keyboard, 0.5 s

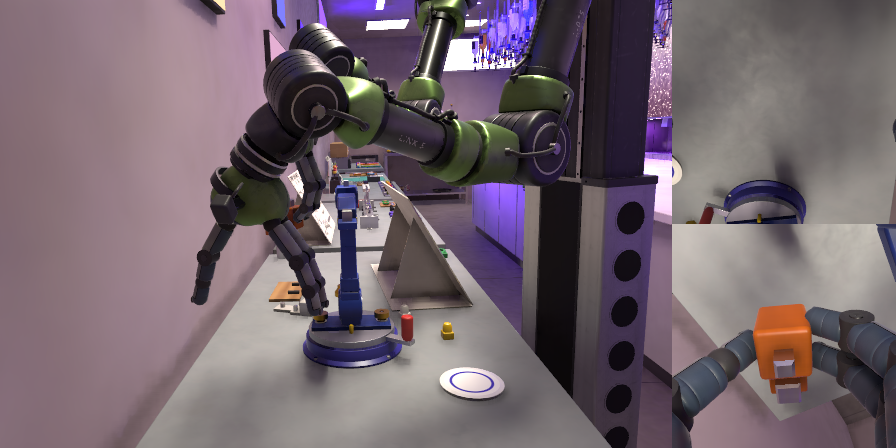R -77 118 776, 1 100 1, 90 -1 -44, 23, tips 0 -21 145, 12 20 146, -12 20 146. L -99 182 553, 0 100 0, -96 0 27, 126, tips 0 75 145, 12 -74 147, -12 -74 147. Base. Camera 415, -1 18 98, 100 4 0

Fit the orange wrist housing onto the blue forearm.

R> d53 r40 w4 k1 q18 x15
